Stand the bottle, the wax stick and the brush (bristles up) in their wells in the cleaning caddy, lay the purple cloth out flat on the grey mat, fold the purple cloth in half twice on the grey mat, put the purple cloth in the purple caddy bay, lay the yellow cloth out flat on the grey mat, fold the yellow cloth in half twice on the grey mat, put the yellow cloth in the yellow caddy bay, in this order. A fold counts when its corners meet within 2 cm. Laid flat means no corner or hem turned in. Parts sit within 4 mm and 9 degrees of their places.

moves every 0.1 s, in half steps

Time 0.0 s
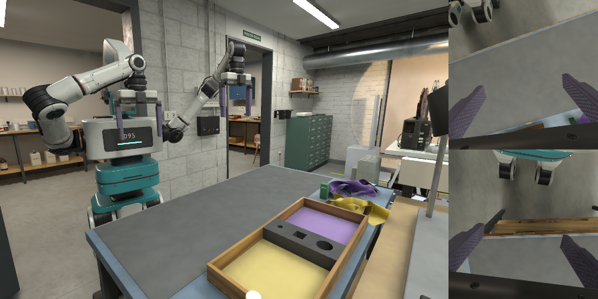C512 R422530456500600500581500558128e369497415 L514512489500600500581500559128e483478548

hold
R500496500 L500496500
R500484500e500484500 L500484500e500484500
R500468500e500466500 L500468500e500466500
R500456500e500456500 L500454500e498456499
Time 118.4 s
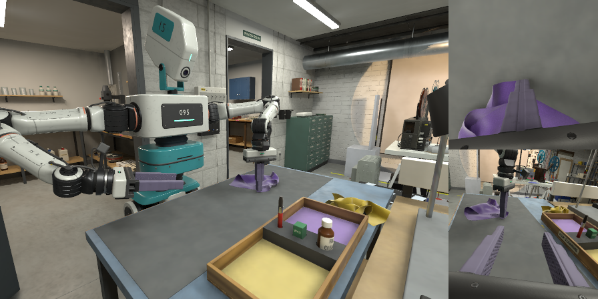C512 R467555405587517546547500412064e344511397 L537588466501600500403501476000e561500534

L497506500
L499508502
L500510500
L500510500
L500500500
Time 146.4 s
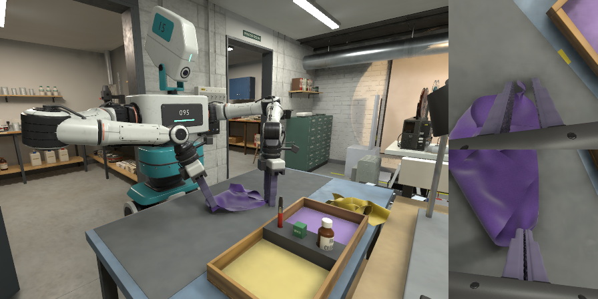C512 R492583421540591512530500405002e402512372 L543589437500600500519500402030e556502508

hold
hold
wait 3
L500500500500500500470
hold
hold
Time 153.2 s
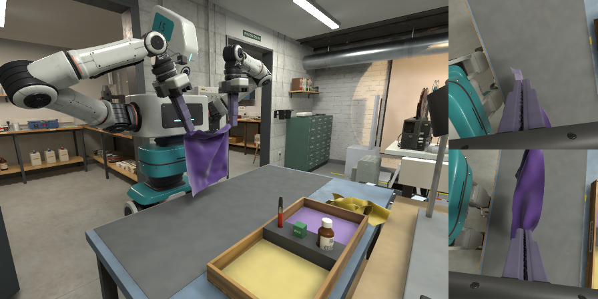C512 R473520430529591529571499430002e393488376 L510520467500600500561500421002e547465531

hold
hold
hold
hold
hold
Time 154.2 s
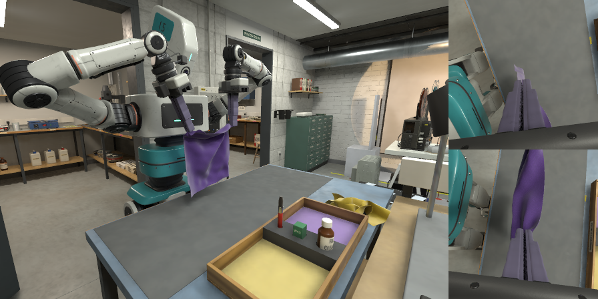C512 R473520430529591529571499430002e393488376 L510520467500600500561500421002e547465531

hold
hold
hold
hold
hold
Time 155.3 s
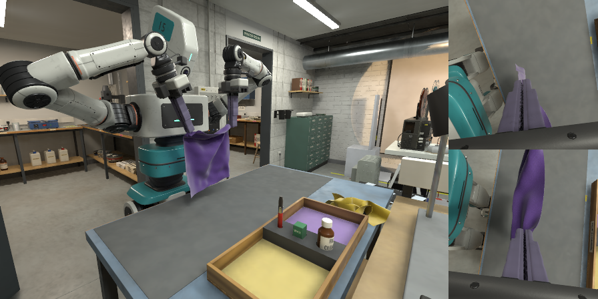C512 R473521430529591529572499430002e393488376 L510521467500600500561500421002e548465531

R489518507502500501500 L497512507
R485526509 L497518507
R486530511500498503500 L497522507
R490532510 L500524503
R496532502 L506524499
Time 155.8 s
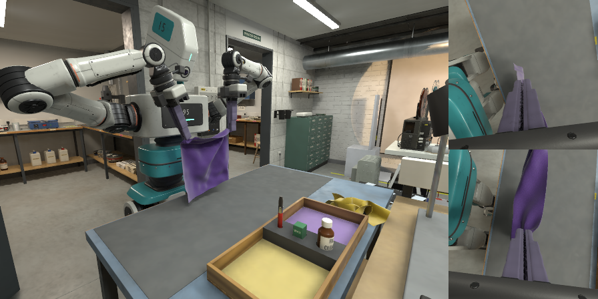C512 R469528433528591530572501431002e391491375 L509526469500600500561500421002e549467532

R504532495 L511526493
R510530488 L516528487
R514528483 L521528481
R519528480 L523526475500498500500
R522530479 L523528475
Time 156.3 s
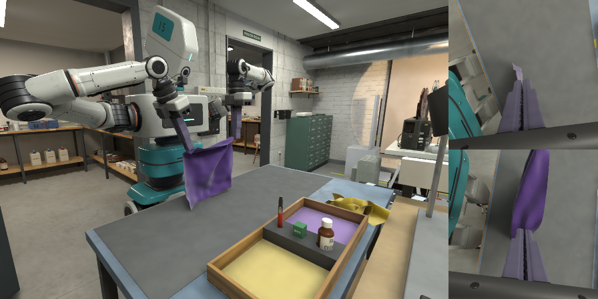C512 R472536429528591530572501431002e391495374 L514533465500600500562500421002e551471530

R522528479 L522528476e503510490
R522530479e506508499 L522530479
R522530479 L525528479
R522530479 L524530481
R519530480 L522532479
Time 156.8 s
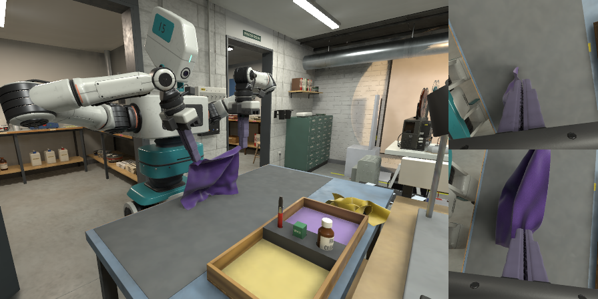C512 R479545424527591530572501431002e393499374 L520542459500600500562500422002e553476527

R519530480 L521532481
R519530480 L521532481e504510488
R518532481 L522532479
R518530481 L521532481
R520530482 L521532481
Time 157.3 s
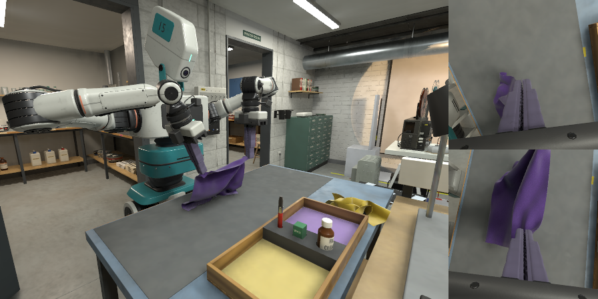C512 R484553418528591530572501431002e395502373 L526551453500600500562500422002e554480523

R521530481 L521532481
R519530480 L519532480
R519530480 L519532480
R521530481 L519534480
R522530479 L519534480
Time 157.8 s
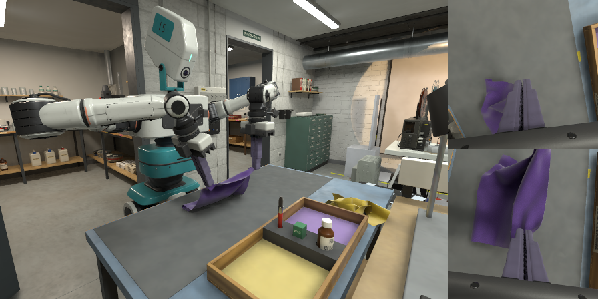C512 R489561413528591530572501431002e399506372 L531559448500600500562500422002e556485519

R522530479 L521532481e501510486
R522532482 L520530482
R521532481 L520530482
R519532480 L518532481
R519530480 L519532480
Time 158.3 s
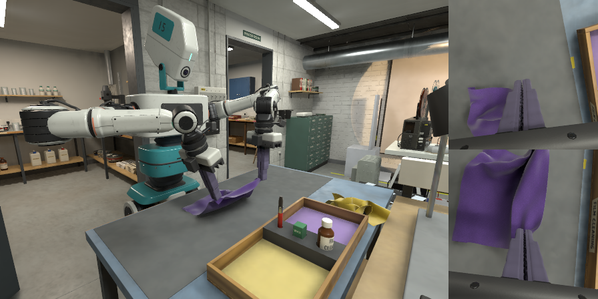C512 R495571407527591530572501431002e403510372 L537569443500600500562500422002e556489514

R518528481 L521532481
R518528484 L520534482
R518528484 L520536482
R517530483 L521534481
R517530483 L521534481
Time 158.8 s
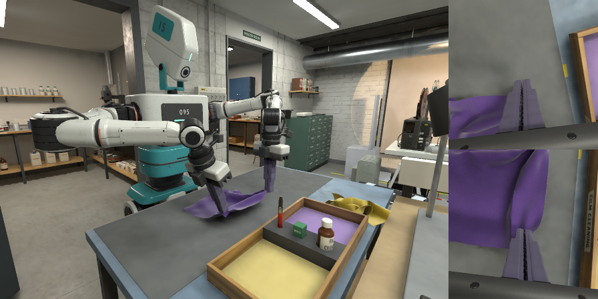C512 R500578403527591530572501431002e407514373 L542577438500600500562500422002e556495510

R518528484 L520532482e495514483
R515526484 L520530482
R513522487 L515526484
R512518489 L510522488
R506512492 L508514494
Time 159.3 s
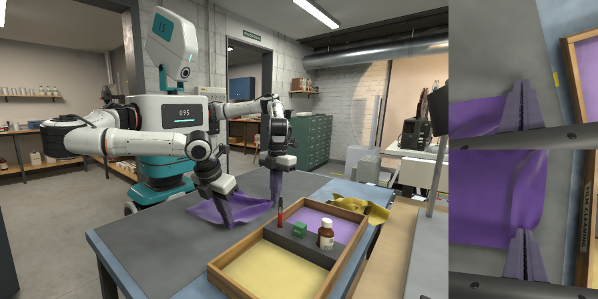C512 R505585399527591530572501431002e411517373 L547586433500600500562500422002e555500505

R504506495 L505506497
L501502498
hold
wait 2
R500502500
L500502500
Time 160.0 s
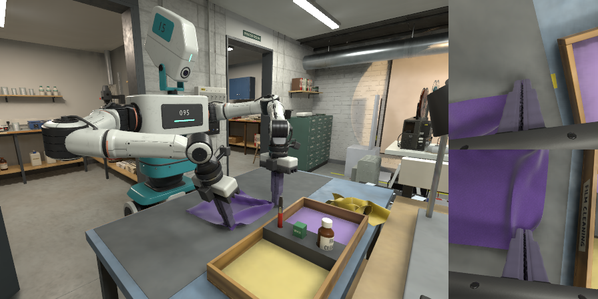C512 R505586398528591530572501431002e412518373 L548587433500600500562500422002e555501505

R501504498 L501506498
R501506498 L501508498
R503508500 L501508498
R503508500 L501506498
R501508498e503496500 L501506498
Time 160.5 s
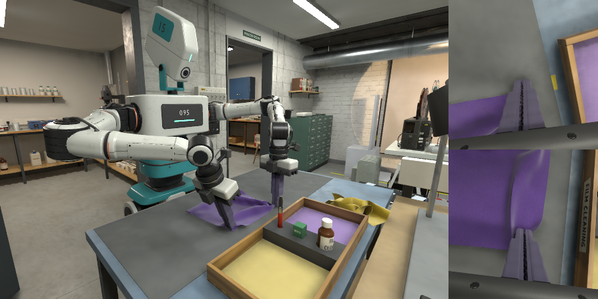C512 R506588398528591530572501431002e412518373 L548589432500600500562500422002e555502505

R500508497 L501508498
R500508497 L501508498
R500500500 L500500500
hold
hold
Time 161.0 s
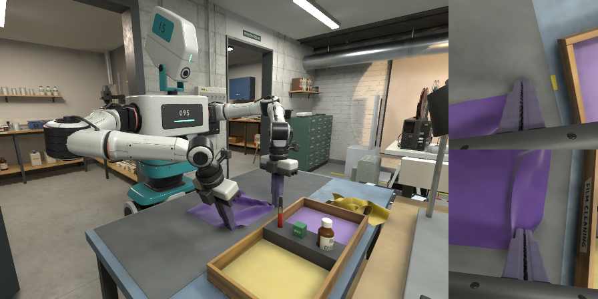C512 R506588398528591530572501431002e412518373 L548589432500600500562500422002e555502505

hold
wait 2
R501500498500500500540
R504500495500500500540
R506500492500500500540
R506502492500500500538
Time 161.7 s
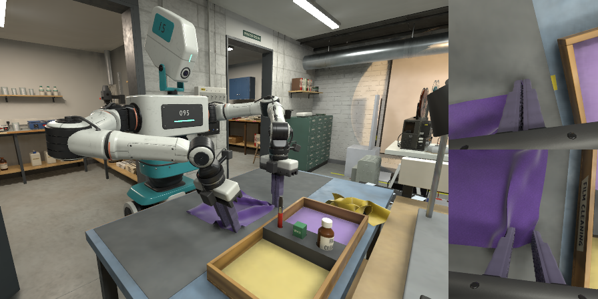C512 R506588397528591530572501431028e413518373 L548589432500600500562500422002e555502505

R508502494
R508500494
R508502494
R508504494
R505504494
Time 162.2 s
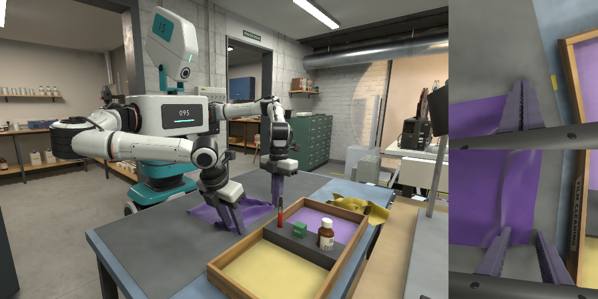C512 R509588395528591530572501431042e415518374 L548589432500600500562500422002e555502505

hold
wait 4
L500502500500500500528
hold
hold
hold
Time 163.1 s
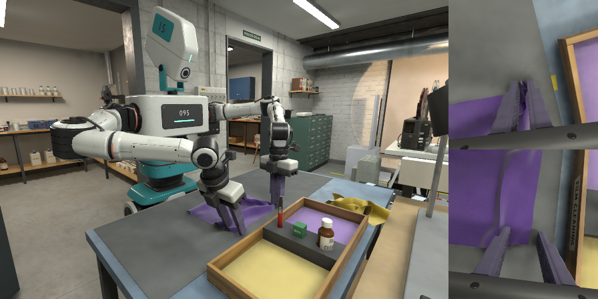C512 R509588395528591530572501431044e415518374 L548589432500600500562500422024e555502505

L500500500
hold
hold
L500502500
hold
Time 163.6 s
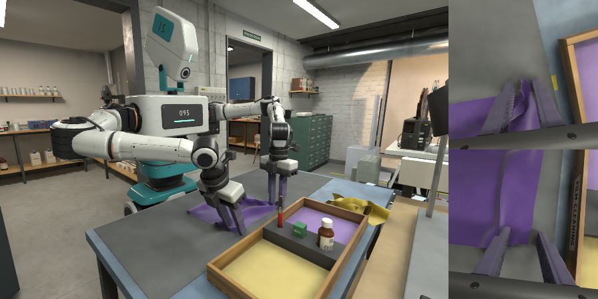C512 R509588395528591530572501431044e415518374 L548589432500600500562500422030e555502505

L500504500
hold
L501504498
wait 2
R500502500 L501500498
R500498500 L501496498
R500490500 L500488497
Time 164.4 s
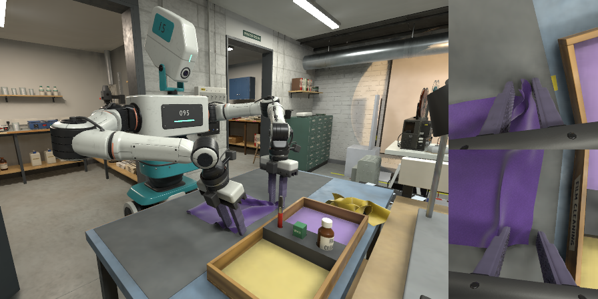C512 R509588395528591530572501431044e416518374 L548589432500600500562500422030e555502504

R499480502 L498480499
R497474500 L500474503
R494472501 L502472507
R485474503 L501472511
R477476507 L500470518
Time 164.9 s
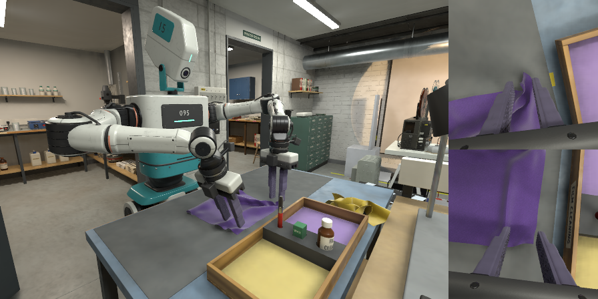C512 R508582395528591530572501430044e413515373 L548583433500600500562500422030e555499507

R467478512 L503470528
R460480514 L505472532
R457480514 L505472535e506478533
R457480514 L502472535
R461482512 L502476530
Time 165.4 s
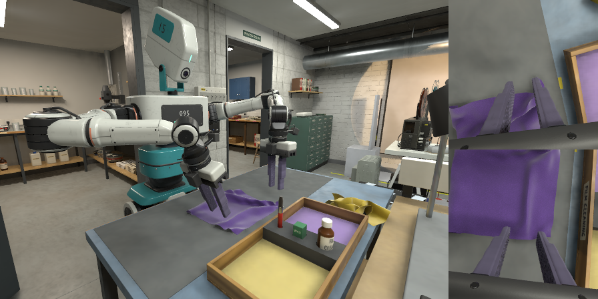C512 R496576399528591529572500430044e403513372 L549574442500600500562500422030e557494516

R468486510 L504482524
R479490506 L503488515
R487492503 L501492508
hold
R499500502 L499500502
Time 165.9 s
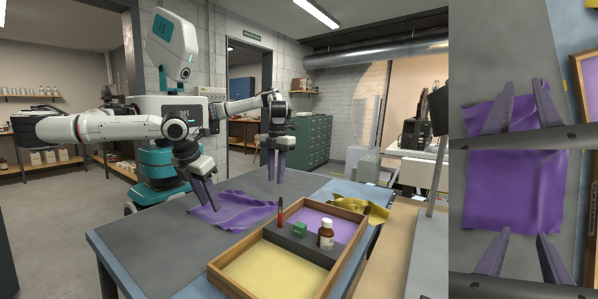C512 R491573400528591530572500430044e397512372 L550571446500600500562500422030e558493520

hold
hold
R500500500 L501504496500502500525
L500508490500506500500
L496512479500508500500
L494518467500512500500
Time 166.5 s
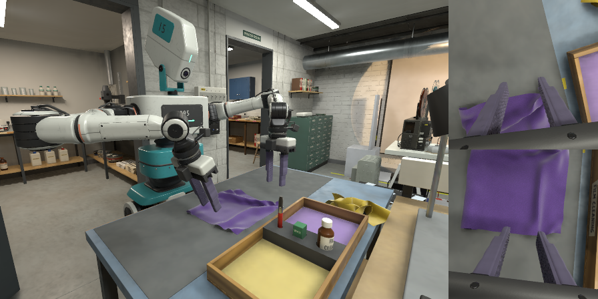C512 R491573400528591530572501431044e398512372 L549573444500600500559500419055e558494518

L492522460500516500500
L493524458500518500500
L493522461500516500500
L495520465498512499500
L496514476498510499500
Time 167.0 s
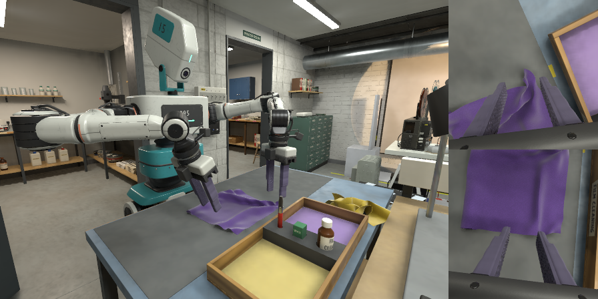C512 R491573400528591530572501431044e398512372 L548578434500600501548501412055e555498506

L499508486
L499504494500502500500
hold
hold
R502500507500500500460 L503500500498502499460
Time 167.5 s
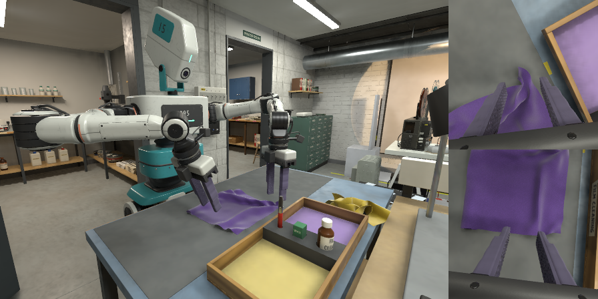C512 R491573400528591530572501431044e398512372 L547580431500600501544501410055e554499505

R507500516500500500460 L503500500500506500460
R516500534500500500460 L504500501500512500460e500494500
R523502547 L507500503500516500500
R530502561500500500475 L510500503500520500460
R536502570 L512504504500524500500
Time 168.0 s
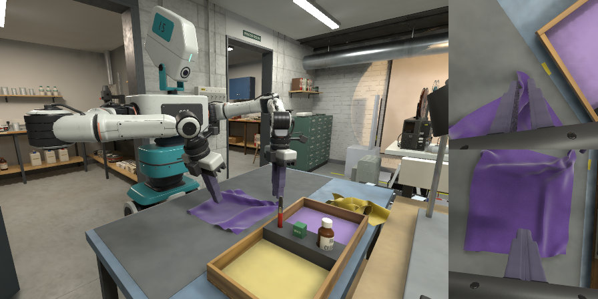C512 R497574413527591530572501431000e405511372 L549580431500600500530500405015e554499505

R539502573e559494504 L512502504500526500500
R539502573 L510502503500526500500
R536500573 L510502503500524500500
R533502573 L510502503500524500500
R533508568 L507504503500526500500
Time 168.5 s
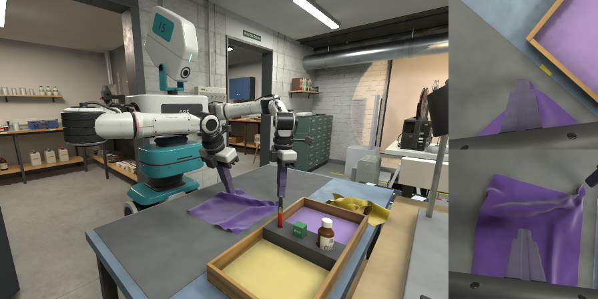C512 R506574431527592530572501430000e422510375 L552581432500600500509500400000e555500506

R532514559 L506508502500526500500
R530518552e550502518 L504510501500524500500
R525520546 L503510500500524500500e500500500
R523520542 L501512498500526500500
R521520540 L500512500500526500500
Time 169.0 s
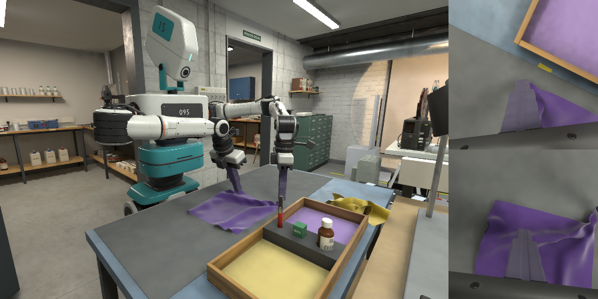C512 R514580447527592530572501431000e436511380 L553584432500600501481501402000e556502506

R522522539 L500514500500526500500
R525522539 L500512500500524500500
R522520533 L500510500500522500500
R517518527 L500508500500518500500
R512512517 L500506500500512500500
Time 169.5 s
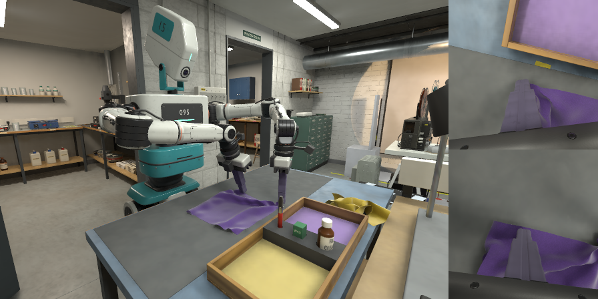C512 R520585456527591530572501430000e445515386 L553587433500600501462501408000e556504506

R507506511 L500504500498506499500
R502502507
L500502500500502500500
R500500500
hold
hold
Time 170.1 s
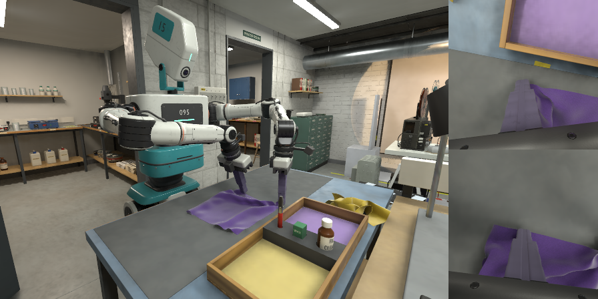C512 R521586457528591530572501431000e446515387 L553587432501600500459500409000e556504506

hold
R500502500
R500504500
R500506500
R500508500
R500508500
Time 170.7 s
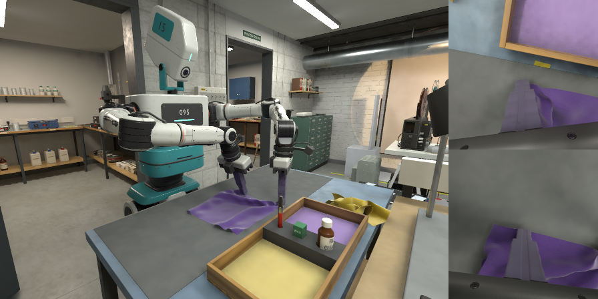C512 R521587457528591530572501430000e446516387 L553587432501600500459500409000e556504506

R500508500
R500508500
R500506500
R500506500
R500508500
R500500500
hold
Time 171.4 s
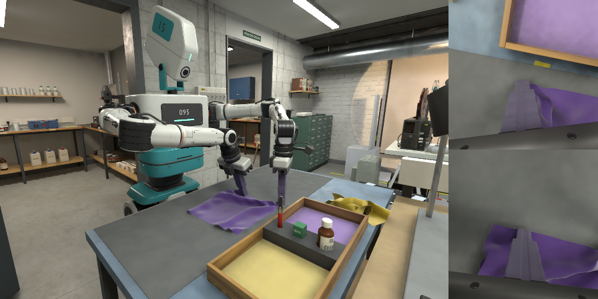C512 R521588457528591530572501430000e446517387 L553587432501600500459500409000e556504506

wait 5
R500502500
R500506500
R500508500
hold
hold
hold
L500504500
L500506500
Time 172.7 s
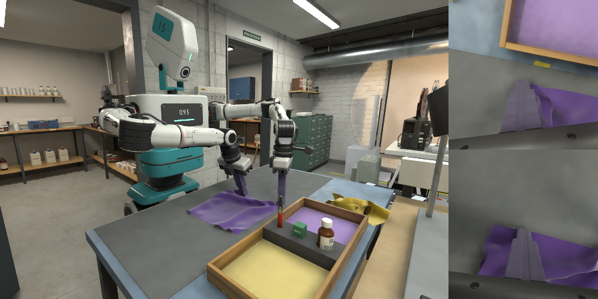C512 R521588457528591530572501431000e446517387 L552587432501600500459500409000e556505506

L500506500
L501506498
L501508498
R500506500 L503508500
L502508501
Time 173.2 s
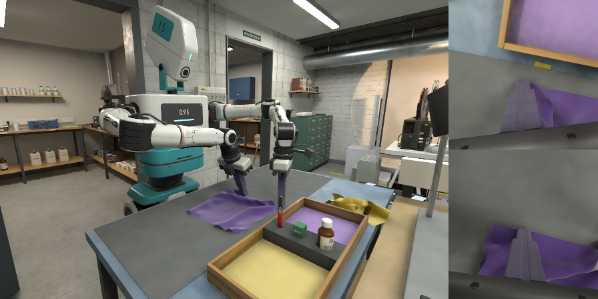C512 R521588457528591530572501431000e446517387 L553589432500600500459500409000e556506506

L500508500
L500500500
hold
hold
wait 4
R500508500 L503502500500502500500
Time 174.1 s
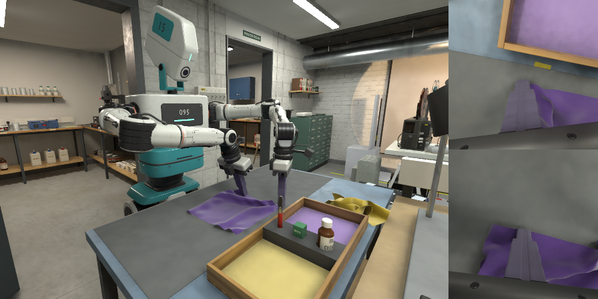C512 R521588457528591530572501431000e446517387 L552589432501600500459500409000e556506506

L503504500500506500500
L504506498500512500500
L507508495500518500500
L508508494500522500500
L509508495500524500500
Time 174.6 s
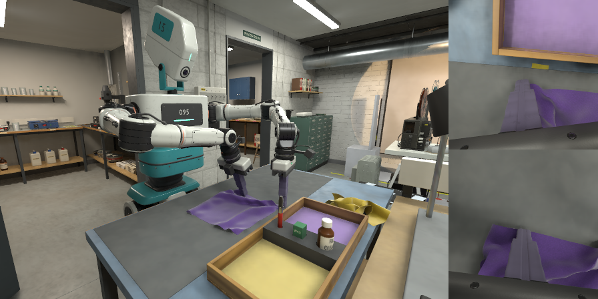C512 R521588457528591530572501430000e446517387 L554589431500600500448500415000e556507505

L511508493500526500500
L511506493501526498500
L511506493501526498500
L508508494500526500500
L509508495500526500500
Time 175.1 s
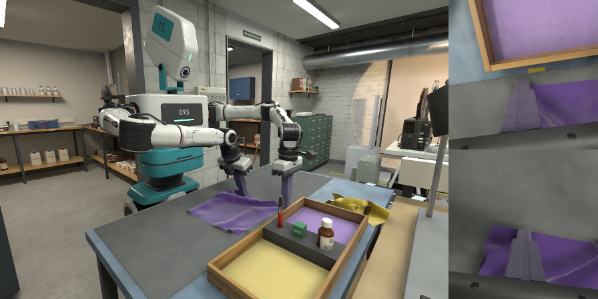C512 R521588457528591530572501430000e446517387 L556589430500600500429500430000e555508504

L511506493500526500500
L511506493501526498500
L511508493501526498500
R500506500 L508508494500526500500
L508508494500524500500
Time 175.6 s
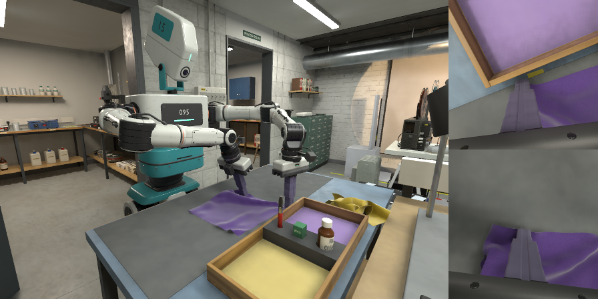C512 R521588457528591530572501430000e446517387 L558589428500600500414501449000e554509502

R500508500 L508506496500520500500
L507508498500514500500
L504508498
hold
hold
R500504500 L500504500
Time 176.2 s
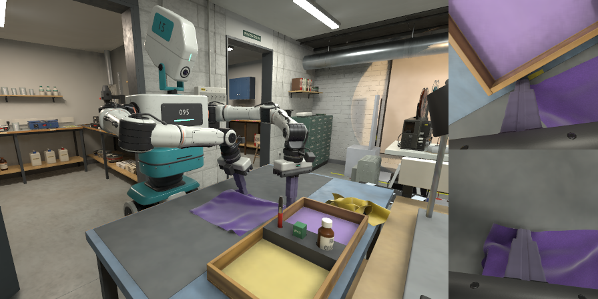C512 R521588457528591530572501430000e446517387 L559589427500600500409500459000e554510501

R500502500 L500500500
R500494500 L500492500
R500486500 L500486500
R500484500 L501486498
R500490500 L501490498
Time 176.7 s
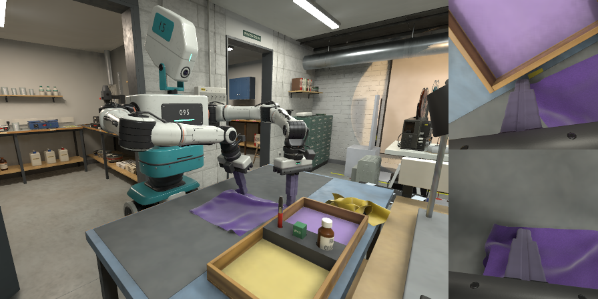C512 R521586457528591530572501430000e446516387 L559587427500600500409501459000e554509502

R503496500
hold
R500500500
hold
R498500499500500500540 L500500500500500500540
R498498496500500500540 L500498500500498500540
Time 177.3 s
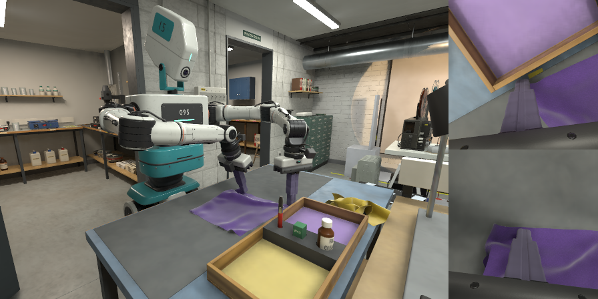C512 R521585457528591530572501430000e446516387 L559586427500600500409500459000e554508502

R499496492500500500540 L499496502500494500540
R498494483500500500540 L497494503500486500540
R495490475500500500540 L496492502500478500523
R491484470500500500521 L495490503500470500500
R491482464 L493488505500466500500
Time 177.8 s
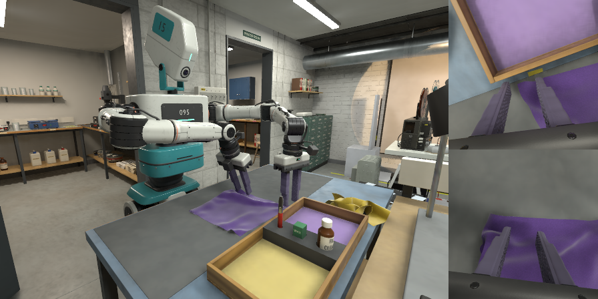C512 R520582450528591530572501430042e443514385 L558584428500600500419500441042e554507502

R492482465 L495486503500466500500e500484503
R492482465 L495486503500468500500
R492482462 L495486503500468500500
R492482462 L496486502500466500500
R493484464 L496486502500466500500
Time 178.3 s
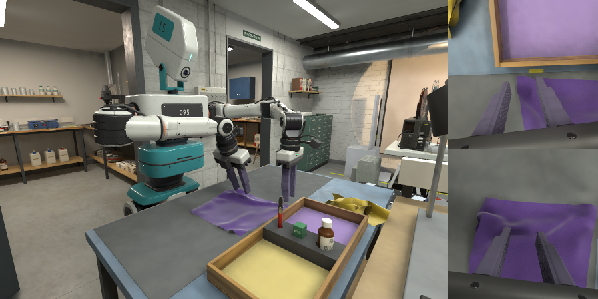C512 R517578441528591530572501430042e436512380 L557581428501600500439500421042e555504504

R495486462 L493488502500466500500
R495490462 L493490502500466500500
R495492462 L496492502500466500500
R495496465 L497496503500468500500
R495500465 L497498503500468500500e500492500
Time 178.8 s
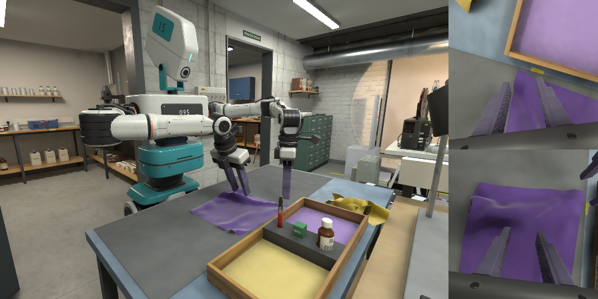C512 R516575431528591530572501430042e430512378 L556578429501600500468500405042e555503504

R496506463 L496502502500466500500
R496508463 L494502501500466500500
R493506464 L496504502500466500500
R493502464 L497502500500468500500
R495502465 L496502502500468500500
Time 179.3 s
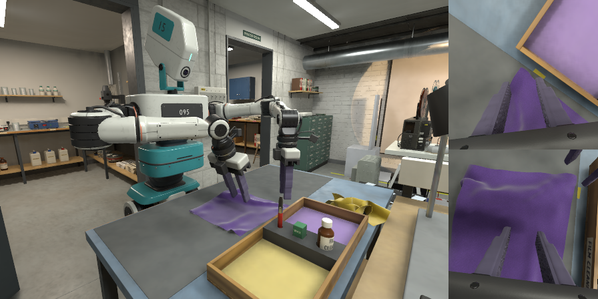C512 R514576420528591530572501431042e425513376 L555579430501600500503500400042e555502505

R496504463 L496502502500466500500e499494502
R496504463e485500496 L497502503499466502500
R495504465 L496502502499468502500
R495506465 L496502502500466500500
R493508464 L495504503502466501500
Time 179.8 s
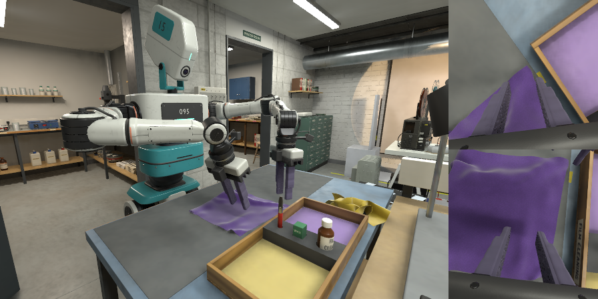C512 R513578410528591530572501430042e421513375 L554579430500600500536500407042e555501505

R495504462 L496502502502468501500
R495504465 L496502502500468500500
R495504465 L496502502500466500500
R496504463 L499500502500466500500
R497504466 L499500502500470500500
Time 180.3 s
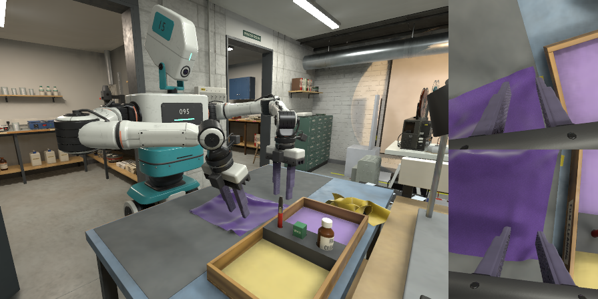C512 R512579401528591530572501431042e418515374 L553579431500600500561500421042e555501505

R496504473 L499500502500476500500
R497502482 L499500502500484500500
R499500489 L497502500500490500500
R501500496
R501500498 L500500500
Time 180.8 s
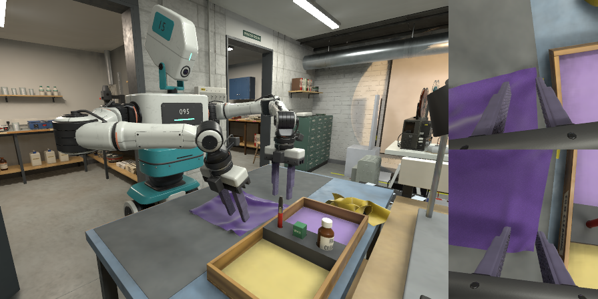C512 R511579396528591530572501430042e417515374 L552580431500600500572500430042e555501506

L500500500500500500500
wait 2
R498506499496500505500 L502504501
R497510497491500508500 L502508501
R494512498488500511500 L502512501
R494510498488498511500 L502512501
